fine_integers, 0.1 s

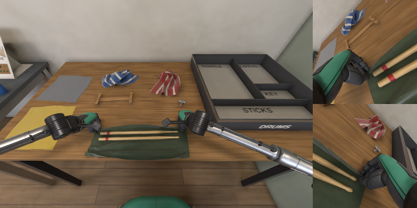R 441 -119 15, 0 0 -100, 100 0 0, 3, tips 15 36 124, 21 56 125, 4 53 125, -12 56 122, -28 54 110. L 429 279 15, 1 0 -100, -100 0 -1, 4, tips 15 -37 124, 21 -56 125, 4 -56 125, -13 -54 122, -27 -57 109. Base. Head 0 43. Camera 119 0 536, 67 0 -74, 0 -100 0
44107,-11891,1482,22169,22214,38,313,1535,3630,12418,2116,5564,12529,360,5321,12533,-1221,5575,12151,-2786,5386,10962,42896,27879,1497,-22127,22235,-37,356,1473,-3711,12426,2067,-5580,12542,394,-5554,12512,-1257,-5387,12174,-2726,-5662,10916,0,0,0,-10,7491

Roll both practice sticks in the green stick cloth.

44119,-11790,1449,22164,22212,42,33,1535,4027,12418,2116,5062,12529,360,4818,12533,-1221,5076,12150,-2779,4965,10957,42551,27877,1356,-22143,22245,-18,34,1477,-4152,12430,2067,-5032,12545,393,-5046,12514,-1257,-4884,12174,-2724,-5163,10915,0,5,-1,-8,7491
